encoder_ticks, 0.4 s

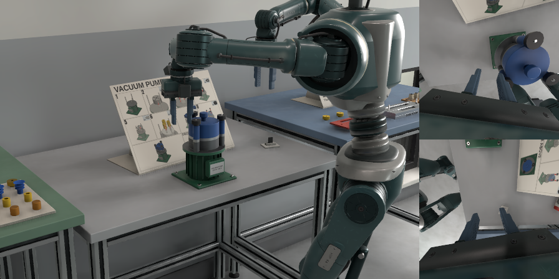R joints 117 54 -112 131 -78 81 2, 334 -193 262, 0 -1 -100, 95 -31 0, 46. L joints 96 30 -102 93 -86 81 12, 488 114 203, 1 0 -100, -77 -64 -1, 36. Torso joints 456. Base. Camera -211 1540 655, 37 -87 -31, -92 -39 0
3383,2665,779,3544,1163,2970,2066,46,3140,2388,891,3103,1072,2967,2179,36,456,0,0,2048

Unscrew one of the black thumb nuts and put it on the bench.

3383,2666,779,3545,1163,2970,2067,46,3147,2438,886,3179,1067,2970,2200,37,456,0,0,2048
